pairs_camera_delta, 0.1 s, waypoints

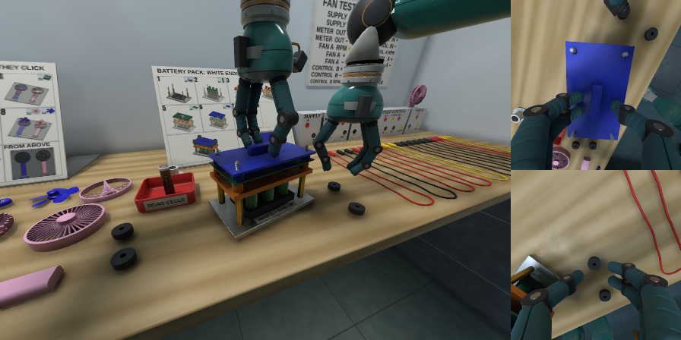R 177 -11 353, 0 91 42, 99 7 -14, 34, tips 0 -26 146, 12 25 147, -12 25 147. L 11 -46 277, -1 90 43, 58 35 -74, 37, tips 0 30 146, 12 -25 146, -12 -24 146. Head -6 25. Camera 200, 0 -91 -42

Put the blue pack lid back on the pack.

R: position x=+0 y=-1 z=-1 rotation rx=+0.3 ry=+0.6 rz=+0.3 grip=+1 thumb thumb_x=+0 thumb_y=+0 thumb_z=+0 index index_x=+0 index_y=+0 index_z=+0 middle middle_x=+0 middle_y=+0 middle_z=+0 | L: position x=-6 y=-15 z=-14 rotation rx=+0.1 ry=+0.3 rz=+0.2 grip=-1 thumb thumb_x=+0 thumb_y=-2 thumb_z=+0 index index_x=+0 index_y=-1 index_z=+0 middle middle_x=+0 middle_y=-1 middle_z=+0 | head pan=-0.2 tilt=-0.1
